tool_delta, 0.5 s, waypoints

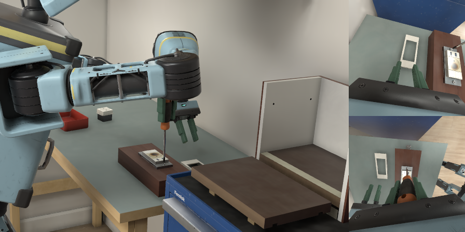R 4 518 1598, 0 100 0, -68 0 -73, 33. L 83 642 1763, 32 77 -56, -87 0 -49, 30. Base. Camera 728, 2 31 95, 100 -5 0

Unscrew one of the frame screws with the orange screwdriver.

R500501511499500456467 L500500500
